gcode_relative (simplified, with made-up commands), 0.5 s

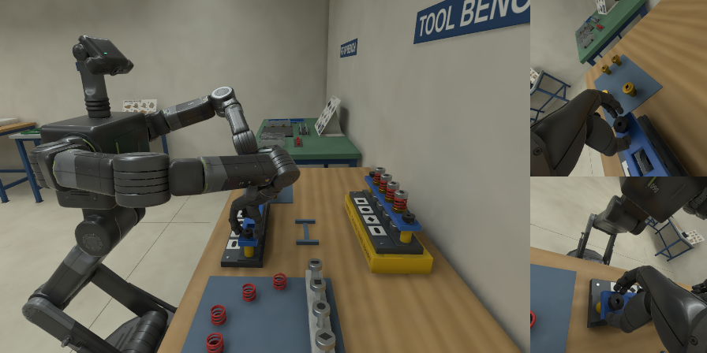R 469 -166 943, 0 1 -100, -88 47 0, 42, tips 16 18 124, 23 75 126, 6 75 125, -10 40 66, -21 39 60. L 467 158 942, 0 0 -100, -9 -100 0, 42, tips 15 -18 124, 24 -75 125, 6 -75 125, -10 -40 66, -22 -39 60. Base. Camera 591 -853 1359, -9 93 -35, 100 8 -4

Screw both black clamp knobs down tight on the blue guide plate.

T1 G91 G1 X-0.2 Y0.5 Z1.1 A0.0 B0.0 C15.1 S21.3
T1 M100 (thumb) -0.8 9.6 0.0
T1 M100 (index) 0.0 -8.9 -0.5
T1 M100 (middle) 0.0 -8.2 -0.1
T2 G91 G1 X0.7 Y-0.3 Z0.5 A0.2 B-0.2 C14.6 S21.0
T2 M100 (thumb) -0.1 -10.7 0.0
T2 M100 (index) 0.1 9.3 0.1
T2 M100 (middle) 0.0 9.1 0.1
